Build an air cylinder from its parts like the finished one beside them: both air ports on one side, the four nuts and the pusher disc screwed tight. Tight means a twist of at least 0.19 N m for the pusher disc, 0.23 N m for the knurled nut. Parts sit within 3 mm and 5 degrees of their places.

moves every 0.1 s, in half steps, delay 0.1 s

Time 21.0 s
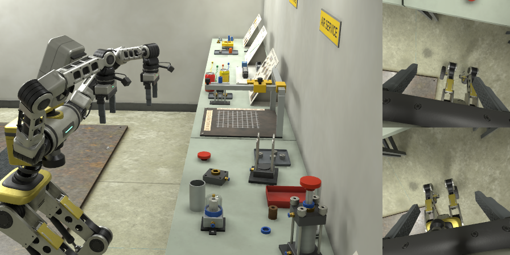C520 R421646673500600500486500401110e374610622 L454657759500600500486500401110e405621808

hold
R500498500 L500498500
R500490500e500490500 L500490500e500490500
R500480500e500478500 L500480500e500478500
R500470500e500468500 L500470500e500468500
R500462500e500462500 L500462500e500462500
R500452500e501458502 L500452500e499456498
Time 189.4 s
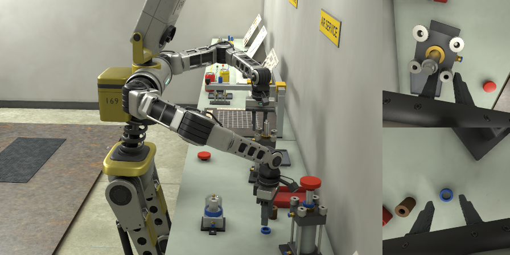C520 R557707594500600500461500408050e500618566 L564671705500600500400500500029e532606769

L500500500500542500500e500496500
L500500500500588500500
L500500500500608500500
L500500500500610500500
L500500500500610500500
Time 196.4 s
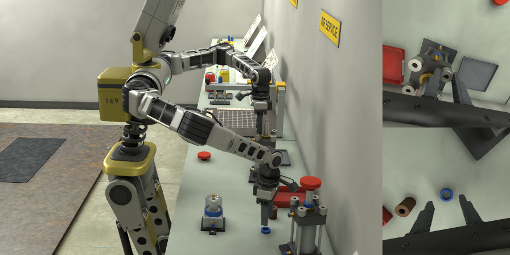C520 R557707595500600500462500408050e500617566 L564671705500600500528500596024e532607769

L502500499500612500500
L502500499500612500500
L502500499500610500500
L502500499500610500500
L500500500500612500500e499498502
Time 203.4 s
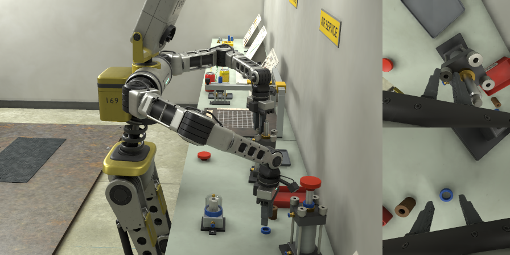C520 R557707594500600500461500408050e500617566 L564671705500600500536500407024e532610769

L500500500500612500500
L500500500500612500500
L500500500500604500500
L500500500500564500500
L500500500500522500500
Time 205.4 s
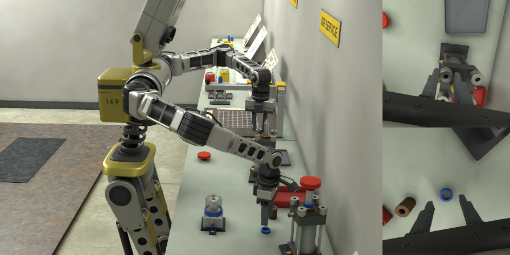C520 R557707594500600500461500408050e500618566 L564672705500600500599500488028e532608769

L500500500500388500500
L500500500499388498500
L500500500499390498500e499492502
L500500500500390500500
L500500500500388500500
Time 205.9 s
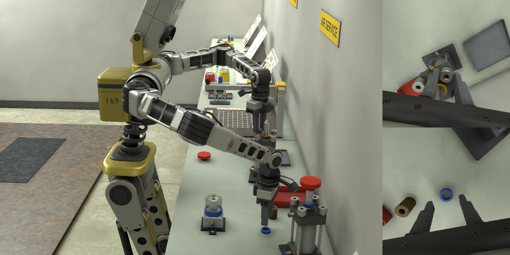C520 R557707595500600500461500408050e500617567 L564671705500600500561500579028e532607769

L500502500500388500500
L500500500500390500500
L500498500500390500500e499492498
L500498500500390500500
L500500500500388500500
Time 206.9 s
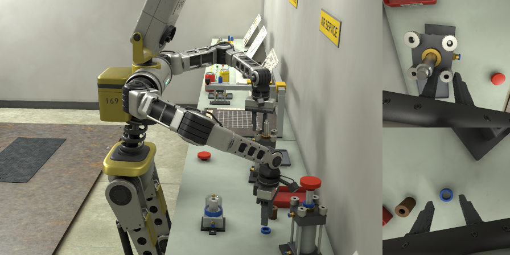C520 R557707594500600500461500408050e500617567 L564671705500600500401500515028e532606769

L500502500500484500472
L500500500500542500500
L500500500500586500500
L500500500500604500500
L500500500500608500500e500500500
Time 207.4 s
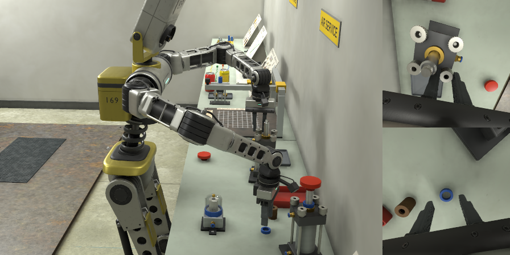C520 R557707595500600500462500408050e500617567 L564672705500600500407500537024e532607769

L500500500500608500500
L500500500500608500500
L500500500500608500500
L500500500500608500500
L502500499500608500500e500500500
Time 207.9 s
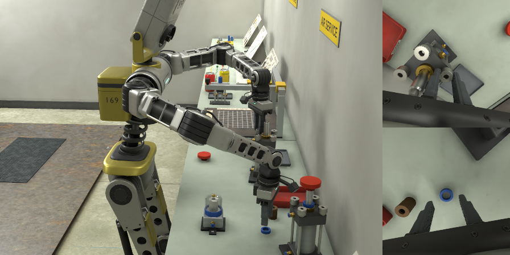C520 R557707595500600500462500408050e500617567 L564672705500600500482500598024e532608769

L502500499500608500500
L502500499500608500500
L502500499500608500500
L500500500500608500500
L500500500500608500500e499498502
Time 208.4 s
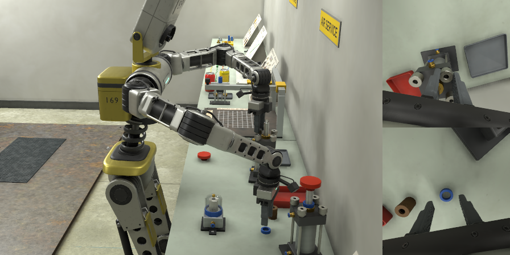C520 R557707595500600500462500408050e500617567 L564672705500600500574500567024e532609769

L500500500500608500500
L502500499500608500500
L502500499500610500500
L500500500500610500500
L500500500500608500500
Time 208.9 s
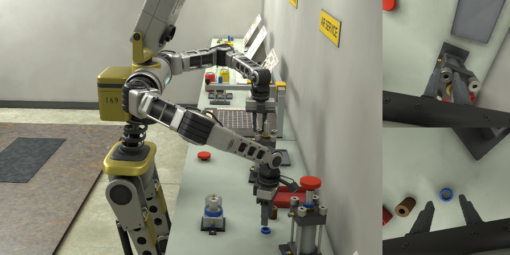C520 R557707595500600500462500408050e500617567 L564672705500600500596500472024e532609769

L500500500500608500500e499496502
L500500500500608500500
L500500500500608500500
L500500500500608500500
L500500500500608500500
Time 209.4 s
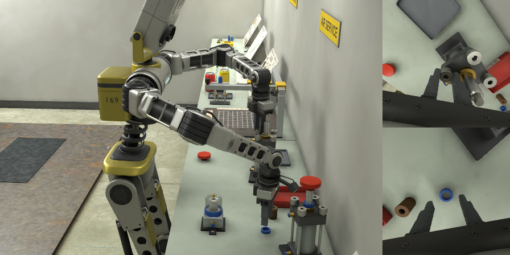C520 R557707594500600500461500408050e500617567 L564672705500600500528500404025e532609769

L500500500500602500500
L500500500500590500500
L500500500500562500500
L500500500500534500500
L500500500500514500500
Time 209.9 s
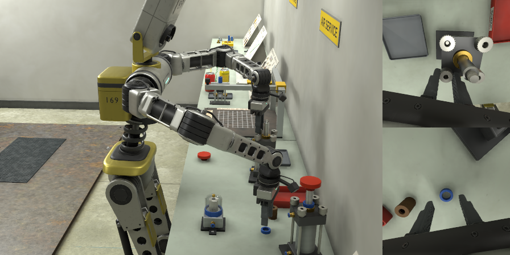C520 R557707594500600500462500408050e500617567 L564672705500600500454500411024e532610769

hold
hold
L500500500500536500500e500494500
L500500500500568500500
L500500500500558500500
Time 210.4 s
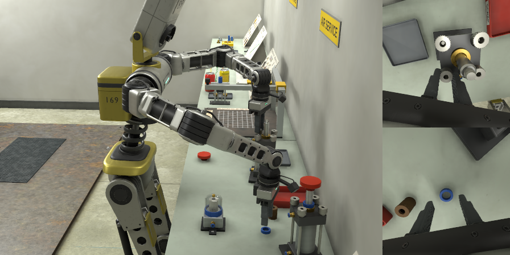C520 R557707595500600500462500408050e500617567 L564672705500600500437500422024e532610769

L500500500502534499500
hold
L500500500500504500500
hold
hold
L500500500500500500510
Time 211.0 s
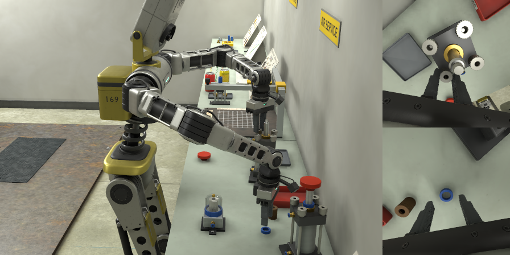C520 R557707595500600500462500408050e500617567 L564672705500600500422500438024e532610769

L500500500500500500505
hold
hold
L500494500
L500480500
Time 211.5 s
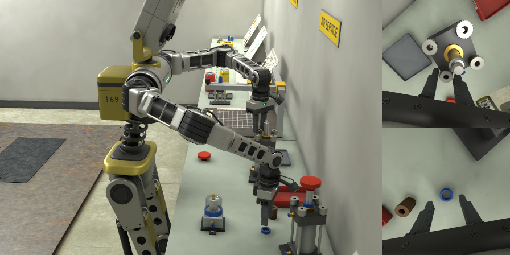C520 R557707595500600500462500408050e500617567 L564672705500600500422500438029e532610769

L498470499500484500500
L491470496500454500500
L486480493500428500500
L483490490500410500500
L480496489500400500500
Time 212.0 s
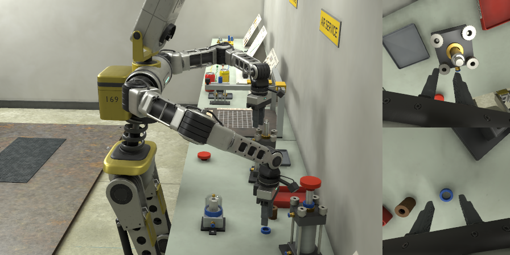C520 R557707594500600500462500408050e500617567 L562665704500600500452500413029e531607769

L480498489500396500500e500494500
L483498490500396500500e500492500
L483500490500398500500e501490496
L487500489500398500500
L491498488498396501500
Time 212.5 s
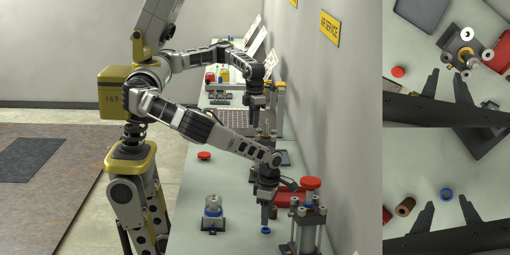C520 R557707595500600500462500408050e500617567 L557665701500600500544500410029e532605768

L493498488498396501507
L494502487500398500500
L500502485500398500500
L504500484500396500500e507494486
L508500483500396500500e507490481
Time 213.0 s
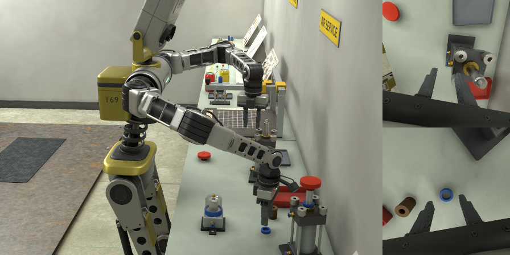C520 R557707594500600500461500408050e500617567 L556665697500600500599500485036e533605765

L510500483500398500500e507492481
L512502484500398500500e507498481
L514502484500396500500e506496484
L512504482500396500500
L512502482500398500500
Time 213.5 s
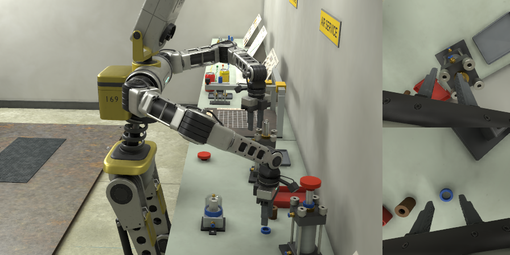C520 R557707595500600500462500408050e500617567 L559665693500600500568500573036e535603760

L511510487500418500500
L506524492500450500500
L503530497499478498500
L502524499499492498500
L500516500
